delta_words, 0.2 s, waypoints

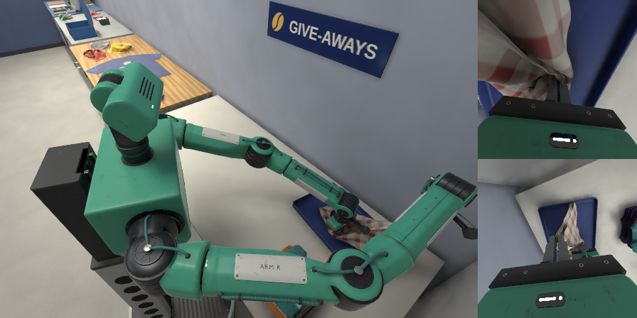R 555 679 400, 12 99 7, -87 14 -47, 5. L 416 930 536, 13 99 6, -87 15 -48, 2. Base. Camera 950, 0 69 73, 100 0 0

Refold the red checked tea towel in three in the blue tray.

R right 1 up 4 tipaway 0 open 2 L left 2 down 6 away 2 tipaway 0 close 2 B500500500
